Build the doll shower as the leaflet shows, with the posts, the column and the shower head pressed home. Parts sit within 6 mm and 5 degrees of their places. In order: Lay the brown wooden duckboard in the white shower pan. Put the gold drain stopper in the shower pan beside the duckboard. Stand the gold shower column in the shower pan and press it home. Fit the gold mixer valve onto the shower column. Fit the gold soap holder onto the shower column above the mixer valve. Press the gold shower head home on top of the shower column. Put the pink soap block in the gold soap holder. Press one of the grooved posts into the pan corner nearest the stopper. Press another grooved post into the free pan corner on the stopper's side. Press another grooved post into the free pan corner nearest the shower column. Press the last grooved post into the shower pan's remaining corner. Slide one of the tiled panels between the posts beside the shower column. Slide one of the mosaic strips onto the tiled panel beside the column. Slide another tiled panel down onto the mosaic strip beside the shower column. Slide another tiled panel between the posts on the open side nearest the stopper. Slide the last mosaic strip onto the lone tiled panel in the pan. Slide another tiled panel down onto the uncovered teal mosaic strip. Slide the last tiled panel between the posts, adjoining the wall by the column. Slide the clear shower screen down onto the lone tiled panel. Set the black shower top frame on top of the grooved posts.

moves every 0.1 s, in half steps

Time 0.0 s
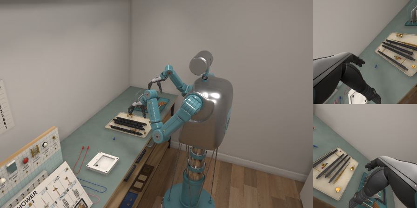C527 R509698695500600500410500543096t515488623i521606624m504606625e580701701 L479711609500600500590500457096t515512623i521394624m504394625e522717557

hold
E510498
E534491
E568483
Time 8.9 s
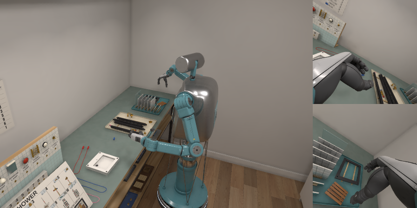C527 R528725795500600500423500563088t515495624i521598626m504598625e608705754 L479734586495526596600500505031t515477625i521430625m504430625e577732545

R499542499499500499500e496544501 L500540500e500536497
R500542500e496544501 L500540500499500499500e500536497
R500544500e497548500 L500544500e500536497
R500546500e499550499 L500546500e501536499
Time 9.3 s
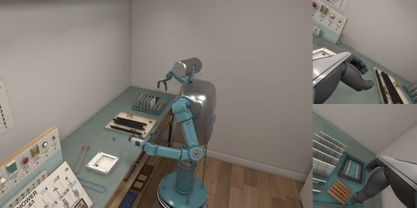C527 R528736795501600499423501563088t515495624i521598626m504598625e607715754 L479744586495527596600499505031t515477625i521430625m504430625e577739544

R500544500e499548499 L500544500e500536500
R500538500e497546500 L500540500e500534500
R500538500e496546499 L500538500e501534499
R500536500e496546499 L500536500501500501500e500532497
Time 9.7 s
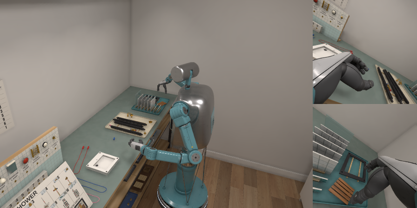C527 R528744795501600499423501563088t515495624i521598626m504598625e607725754 L479752586495527596600499505031t515477625i521430625m504430625e577747544

R500528500501500501500e496542501 L500528500e501530496
L501514499
R503502500
hold
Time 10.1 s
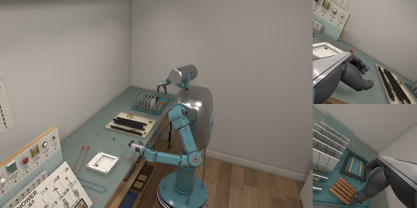C527 R528747795500600500423500563088t515495624i521598626m504598625e606730754 L479755586495526596600500505031t515477625i521430625m504430625e577751543

hold
hold
hold
R499508499t500501500
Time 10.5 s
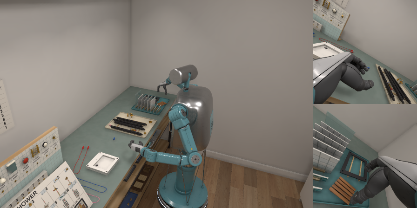C527 R528747795500600500423500563088t515495624i521598626m504598625e606731754 L479755586495526596600500505031t515477625i521430625m504430625e577751543

R499518499t500503500i500499500m500498500
R500530497t500504501
R500540494t500512501i500493501m500495500
R499550493t500502500i500497500m500497500
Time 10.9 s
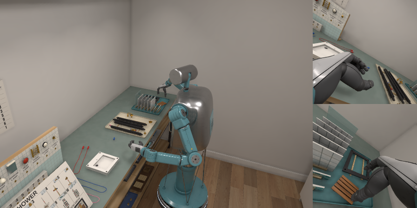C527 R528754794500600500423500563078t515502625i521594626m504595625e607733752 L479755586495526596600500505031t515477625i521430625m504430625e577751543

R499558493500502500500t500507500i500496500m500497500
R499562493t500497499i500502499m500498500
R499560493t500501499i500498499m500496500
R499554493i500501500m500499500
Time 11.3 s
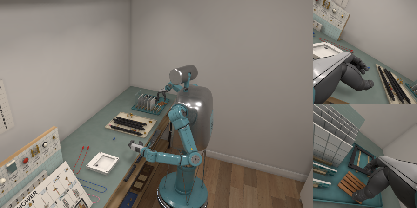C527 R528765793500600500423500564076t515502625i521594626m504592625e608739747 L479755586495526596600500505031t515477625i521430625m504430625e577751543

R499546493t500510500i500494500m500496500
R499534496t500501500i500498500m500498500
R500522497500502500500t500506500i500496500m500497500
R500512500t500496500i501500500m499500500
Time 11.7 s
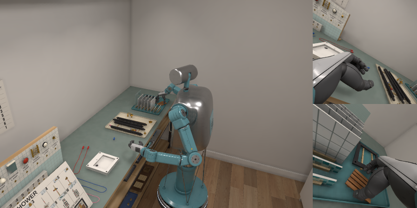C527 R528773792500600500424500565067t515508624i521589626m504589625e609741744 L479755586495526596600500505031t515477625i521430625m504430625e577751543

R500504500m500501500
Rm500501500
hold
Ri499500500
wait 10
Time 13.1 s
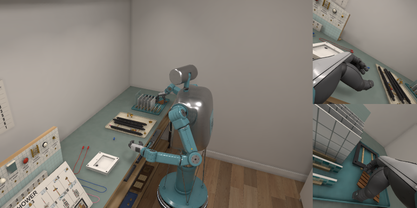C527 R528773792500600500424500565071t515504625i521590626m504590625e609742744 L479755586495526596600500505031t515477625i521430625m504430625e577751543

R501500507
R504500516i500501500
R505502526
R507504535t500499500m500501500
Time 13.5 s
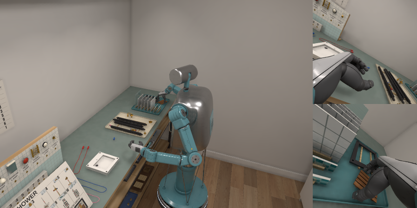C527 R528774795500600500424500565071t515504625i521590626m504590625e608741745 L479755586495526596600500505031t515477625i521430625m504430625e577751543

R508506543
R508508543500502500500
R507510533
R504510521
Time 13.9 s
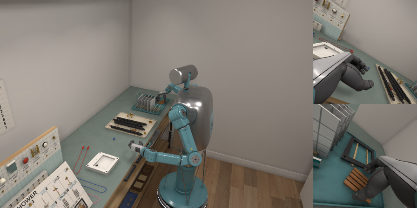C527 R530775804500600499424501565072t515503625i521590626m504591625e607739747 L479755586495526596600500505031t515477625i521430625m504430625e577751543

R503510511
R501508504
hold
hold
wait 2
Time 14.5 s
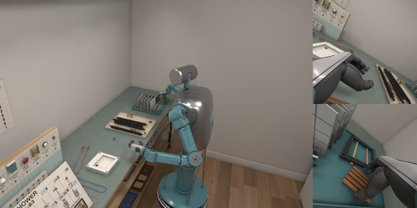C527 R530777805500600500424500565072t515503625i521590626m504591625e606739747 L479755586495526596600500505031t515477625i521430625m504430625e577751543

hold
R500502500
R500504500
R500504500
R500504500
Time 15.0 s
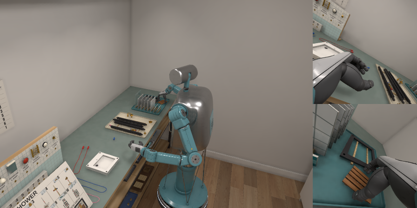C527 R530777805500600500424500565072t515503625i521590626m504591625e606739747 L479755586495526596600500505031t515477625i521430625m504430625e577751543

R500504500
R500504500
R500504500
R500504500
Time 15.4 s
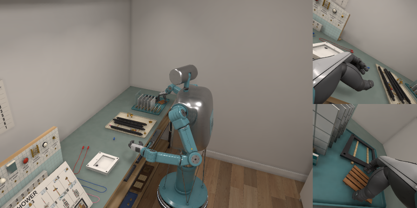C527 R530778805500600500424500565072t515503625i521590626m504591625e606740747 L479755586495526596600500505031t515477625i521430625m504430625e577751543

R500504500
hold
R500500500
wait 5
Rt500501500m500499501
Rm500499500
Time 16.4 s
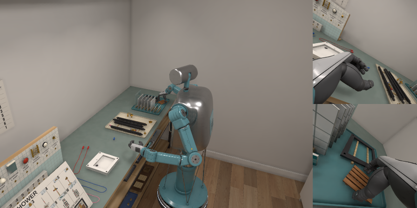C527 R530778805500600500424500565072t515503625i521590626m504590626e606740747 L479755586495526596600500505031t515477625i521430625m504430625e577751543

R500500497t500511500i500493500m500496500
Rt501524499i500485500m500492499
Rt502534495i500478498m500488498
R501502501t500494500i500502500m500501500
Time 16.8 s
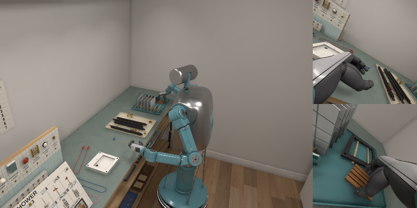C527 R530778804500600500424500565056t515514625i521585626m504585625e606740747 L479755586495526596600500505031t515477625i521430625m504430625e577751543

Rt500491499i500503499
R501502499t499490499
R501504499
Rt500499500
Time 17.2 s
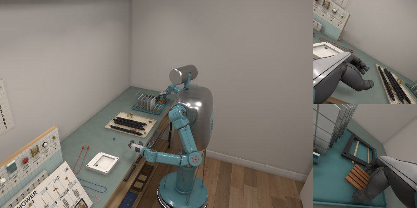C527 R531778804500600500424500565068t515504624i521588625m504587625e607740747 L479755586495526596600500505031t515477625i521430625m504430625e577751543

R500504500t500502500
R499506501i500499501
R500500500
hold
Rm500501501
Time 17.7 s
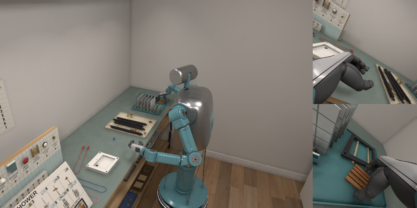C527 R531778804500600500424500565066t515506624i521587626m504587625e607740747 L479755586495526596600500505031t515477625i521430625m504430625e577751543

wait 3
Rt500505501i500498500m500497500
Rt500506501i500497500m500495500
hold
Rt500504500i500496500m500495500
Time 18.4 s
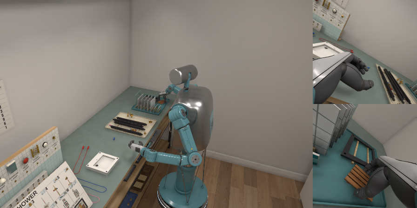C527 R530778804500600500424500565060t515510625i521585626m504585626e606740747 L479755586495526596600500505031t515477625i521430625m504430625e577751543

Rt500499500i500501500m500499500
Rt500504500i500498500m500498500
Rt500510499i500495499m500497499
Rt501514498i500492499m500496499
Rt501512499
Rt501513499i500491500m500493500
hold
R500500500
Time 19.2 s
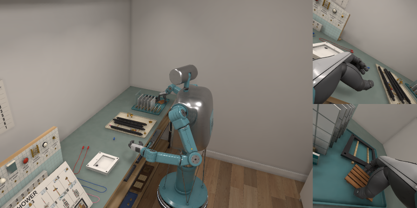C527 R530778804500600500424500565057t515511624i521583625m504584626e606740747 L479755586495526596600500505031t515477625i521430625m504430625e577751543

R500496500m500494499
R500492500
R499482501
R500472500
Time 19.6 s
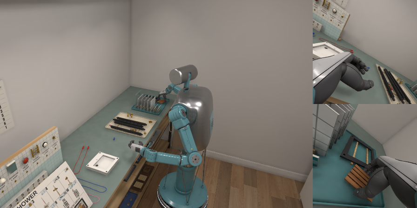C527 R530776805500600500424500565057t515511624i521583626m504583625e607739747 L479755586495526596600500505031t515477625i521430625m504430625e577751543

R503458500
R504444499
R504426499
R506414497
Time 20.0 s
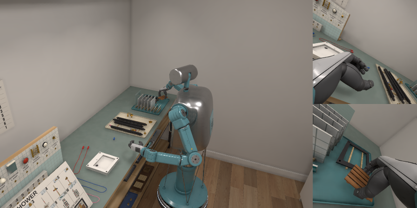C527 R531762804500600500424500566057t515511624i521583626m504583625e608735750 L479755586495526596600500505031t515477625i521430625m504430625e577751543

R507406493
R507410487
R500422475
R492440457499498499500
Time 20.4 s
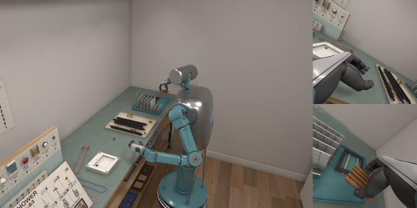C527 R532745800500600500424500565057t515511624i521583626m504583625e608729754 L479755586495526596600500505031t515477625i521430625m504430625e577751543

R481462438500496500500
R471480422500494500500
R464492412499494499500
R461496409499494499500
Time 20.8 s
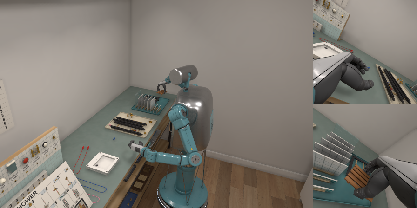C527 R526740783501600500422500562057t515511624i521583626m504583625e607728755 L479755586495526596600500505031t515477625i521430625m504430625e577751543

R461498406499492501500
R461498406499492501500
R461498406499494501500t500514498
R461498406500494500500
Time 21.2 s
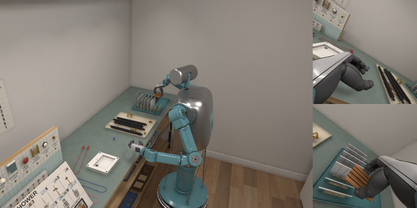C527 R517740763500600500419500559057t515511624i521583626m504583625e602727757 L479755586495526596600500505031t515477625i521430625m504430625e577751543

R461498406499494499500
R460498408497494500500
R459498406499492501500e428504503
R460498405499492501500e424494505
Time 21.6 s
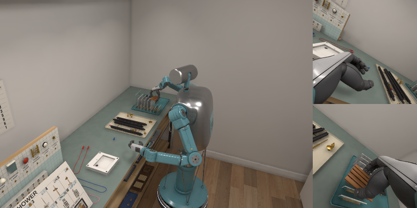C527 R509740743500600500416500555057t515511624i521583626m504583625e589726759 L479755586495526596600500505031t515477625i521430625m504430625e577751543

R460502405499492501500e419488503
R459504406497492500500e415488496
R457508408499492499500e411488489
R457510408500492500500e410486482
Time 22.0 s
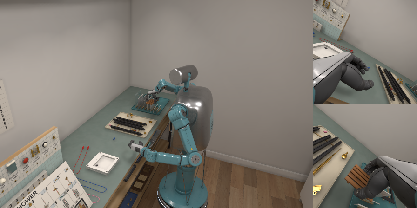C527 R501740725500600500414500551057t515511624i521583626m504583625e570724758 L479755586495526596600500505031t515477625i521430625m504430625e577751543

R457512408500494500500e410482476
R456510406497494500500e410476474
R457510408497492500500e411470469
R457510408500492500500e414466464
